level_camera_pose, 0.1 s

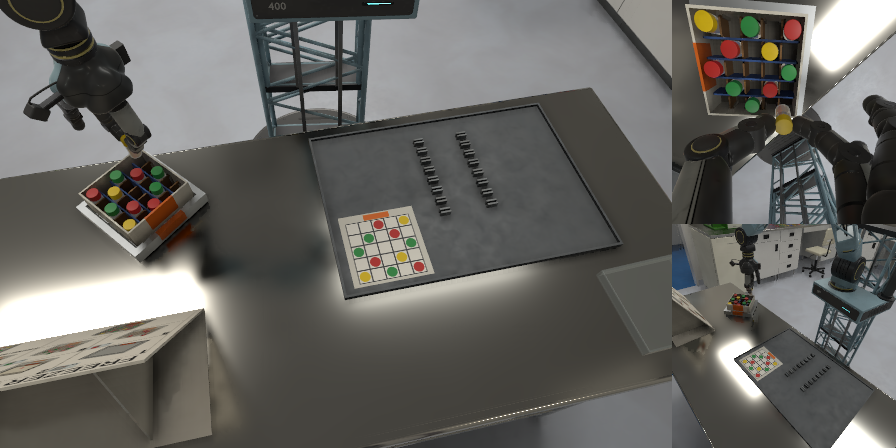R -361 584 520, -2 100 2, -80 -3 60, 14, tips 0 -20 175, 30 94 176, 0 17 178, -30 95 177. Camera 1583, 0 86 51, 100 0 0
R410646380498600502420497560014t500500500i500500500m500500500r500500500

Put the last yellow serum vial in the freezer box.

R409647380497600502420497560000t500513495i500501500m500480491
